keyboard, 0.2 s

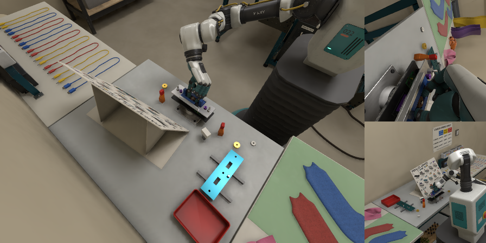R 56 534 419, -36 84 -41, 76 0 -65, 12, tips 15 27 125, 16 65 125, 6 44 74, -10 40 66, -21 39 60. Base. Camera 630, 2 87 50, 100 -2 0

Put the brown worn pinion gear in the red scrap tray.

> f2 s1
